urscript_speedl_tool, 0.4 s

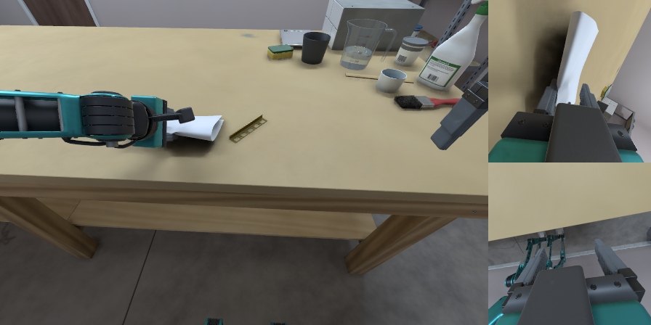R 355 210 234, 0 100 0, 100 0 -5, 94. L -180 318 406, 8 66 75, 7 -75 65, 45. Camera 361, 0 75 67, 100 0 0

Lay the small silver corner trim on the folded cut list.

speedl(in_tool([0.000, 0.000, 0.000, 0.00, 0.00, 0.00]), a=5) # right
rq_move(0) # right
speedl(in_tool([0.002, -0.060, -0.073, 0.27, -0.01, -0.01]), a=5) # left
rq_move(104) # left
